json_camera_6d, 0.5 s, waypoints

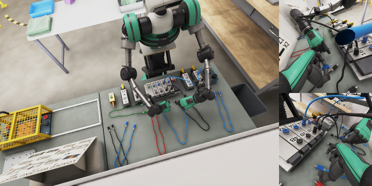R 171 101 1011, -1 25 97, 91 -40 11, 43, tips 15 7 120, 15 87 121, 7 44 74, -10 40 66, -21 39 59. L 302 67 973, -1 19 98, 93 -35 8, 2, tips 18 -34 106, 18 -58 108, 7 -45 63, -10 -43 56, -22 -41 51. Base. Camera 992, -9 -45 -89
{"right": {"position": [0.171, 0.101, 1.011], "rotation": [-0.418, -0.881, 0.222, 0.909, -0.403, 0.110], "gripper": 0.043, "thumb": [0.015, 0.007, 0.120], "index": [0.015, 0.087, 0.121], "middle": [0.007, 0.044, 0.074], "ring": [-0.010, 0.040, 0.066], "little": [-0.021, 0.039, 0.059]}, "left": {"position": [0.302, 0.067, 0.973], "rotation": [-0.359, -0.918, 0.169, 0.933, -0.351, 0.078], "gripper": 0.002, "thumb": [0.018, -0.034, 0.106], "index": [0.018, -0.058, 0.108], "middle": [0.007, -0.045, 0.063], "ring": [-0.010, -0.043, 0.056], "little": [-0.022, -0.041, 0.051]}, "base": [0.000, 0.000, 0.000]}

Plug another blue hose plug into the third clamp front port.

{"right": {"position": [0.172, 0.103, 1.014], "rotation": [-0.418, -0.881, 0.222, 0.909, -0.403, 0.110], "gripper": 0.043, "thumb": [0.015, 0.007, 0.120], "index": [0.015, 0.087, 0.121], "middle": [0.006, 0.043, 0.074], "ring": [-0.010, 0.040, 0.065], "little": [-0.020, 0.039, 0.059]}, "left": {"position": [0.301, 0.067, 0.973], "rotation": [-0.359, -0.918, 0.169, 0.933, -0.351, 0.078], "gripper": 0.000, "thumb": [0.018, -0.042, 0.102], "index": [0.020, -0.049, 0.103], "middle": [0.007, -0.045, 0.063], "ring": [-0.011, -0.043, 0.056], "little": [-0.022, -0.041, 0.051]}, "base": [0.000, 0.000, 0.000]}
